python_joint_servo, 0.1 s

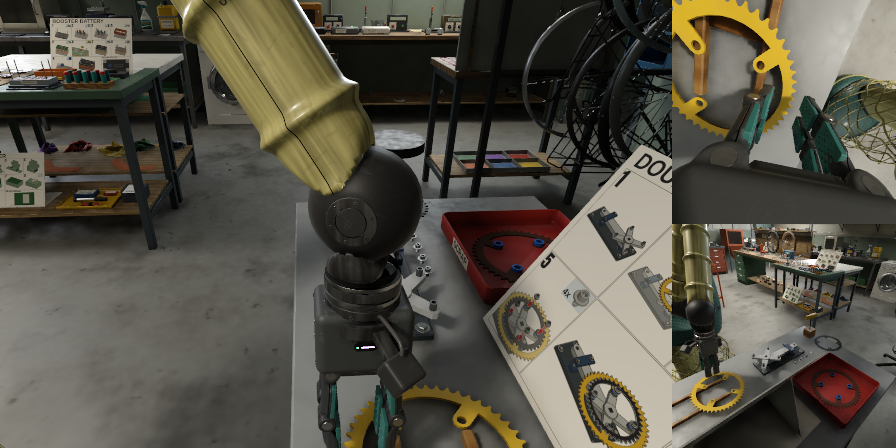R joints 158 1 -59 134 21 -35 -111, 319 -588 936, -9 -6 -99, -59 81 0, 37. Torso joints 506. Base. Camera 75 -714 1312, 74 47 -48, 53 -85 0
arm.servo_j([2.764, 0.017, -1.031, 2.346, 0.363, -0.607, -1.935])
arm.gripper.move(0.037)
torso.move(0.506)
base.move(0.000, 0.000, 0.000)

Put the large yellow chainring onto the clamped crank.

arm.servo_j([2.745, 0.023, -1.022, 2.350, 0.363, -0.585, -1.928])
